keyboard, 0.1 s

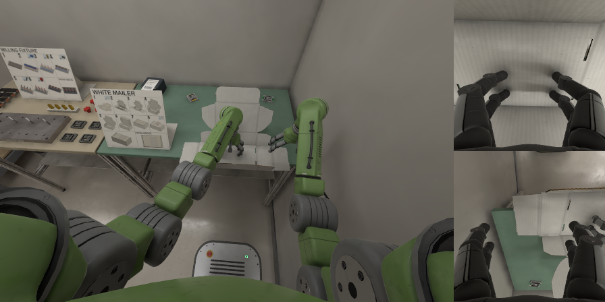R 270 611 429, 1 99 14, -100 0 7, 126, tips 18 -74 147, 18 74 146, -18 74 147, -18 -74 146. L 18 728 489, 1 100 1, -100 0 7, 73, tips 18 45 147, 18 -44 146, -18 -43 146, -18 45 146. Base. Head 4 56. Camera 1604, 0 83 56, 100 0 0

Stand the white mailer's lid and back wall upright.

R> d1 r3 w7 q5 l1 x2 thumb 0 7 1 index 0 -6 -1 middle 0 -6 0 ring 0 6 -1 L> a1 r7 x7 thumb 0 -4 0 index 0 6 0 middle 0 7 0 ring 0 -6 1
